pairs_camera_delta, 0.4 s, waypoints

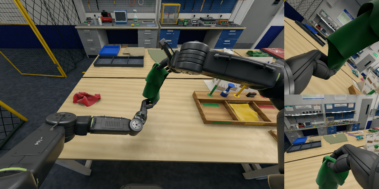R 70 -116 462, -58 24 78, 54 -60 59, 0, tips 14 40 102, 19 50 105, 4 47 105, -11 43 102, -24 44 92. L 78 43 622, 90 -26 36, 44 64 -63, 0, tips 14 -36 103, 18 -47 105, 3 -48 105, -11 -43 102, -23 -45 92. Base. Head 0 45. Camera 636, 0 -70 -71

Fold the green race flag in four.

R: position x=+17 y=+25 z=+21 rotation rx=+1.0 ry=-4.9 rz=-1.9 grip=+1 thumb thumb_x=+1 thumb_y=+12 thumb_z=-5 index index_x=-2 index_y=-11 index_z=-4 middle middle_x=+0 middle_y=-5 middle_z=-3 ring ring_x=+0 ring_y=+0 ring_z=+0 little little_x=+0 little_y=+0 little_z=+0 | L: position x=-16 y=+3 z=-2 rotation rx=-0.1 ry=+0.8 rz=+6.7 thumb thumb_x=+1 thumb_y=-7 thumb_z=-3 index index_x=-1 index_y=+5 index_z=-1 middle middle_x=+0 middle_y=+1 middle_z=+0 ring ring_x=+0 ring_y=+0 ring_z=+0 little little_x=+0 little_y=-1 little_z=+0 | base forward=+0 left=+0 turn_left=+0.0
